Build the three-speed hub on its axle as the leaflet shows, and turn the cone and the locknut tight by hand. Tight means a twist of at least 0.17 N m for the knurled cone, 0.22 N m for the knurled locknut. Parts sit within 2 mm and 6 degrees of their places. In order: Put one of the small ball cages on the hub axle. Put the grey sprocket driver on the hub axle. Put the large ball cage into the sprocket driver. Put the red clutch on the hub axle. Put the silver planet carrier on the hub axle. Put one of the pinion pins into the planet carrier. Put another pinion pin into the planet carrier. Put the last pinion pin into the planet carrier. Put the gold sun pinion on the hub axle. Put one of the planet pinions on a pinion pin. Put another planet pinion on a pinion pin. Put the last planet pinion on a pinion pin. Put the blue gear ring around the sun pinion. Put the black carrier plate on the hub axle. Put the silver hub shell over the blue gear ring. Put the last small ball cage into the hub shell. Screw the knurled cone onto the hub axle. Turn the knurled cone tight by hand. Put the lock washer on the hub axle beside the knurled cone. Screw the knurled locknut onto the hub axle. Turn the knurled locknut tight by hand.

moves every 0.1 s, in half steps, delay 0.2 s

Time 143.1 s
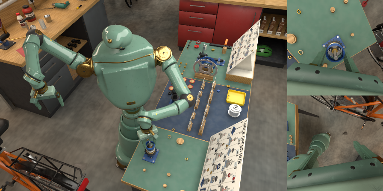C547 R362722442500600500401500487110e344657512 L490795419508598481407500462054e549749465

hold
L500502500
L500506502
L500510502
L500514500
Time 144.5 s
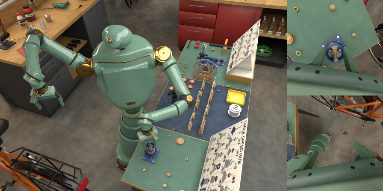C547 R362722442500600500401500487110e344657512 L490800418508598481407500462054e548752466

hold
hold
L500500500500498500514
L500500500500498500511
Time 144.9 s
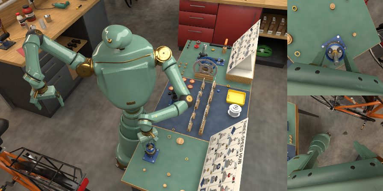C547 R362722442500600500401500487110e344657512 L490801419508598481407500462054e548753467

L500498500500500500500
hold
L500494502
L500470502e501490494
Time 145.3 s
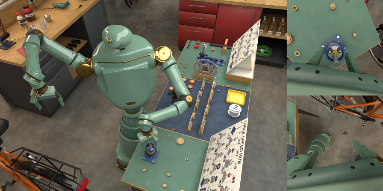C547 R362722442500600500401500487110e344657512 L490801418508598481408500462065e548753467

L500444500
L502426500
L506422501500500500495
L522432502
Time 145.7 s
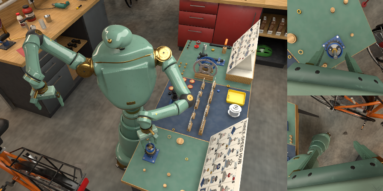C547 R362722442500600500401500487110e344657512 L490790419508598480408499462065e549747464

L544444506498500498500
L567456510496500498500
L585464511496500498500
L597466510494500497500e570486548
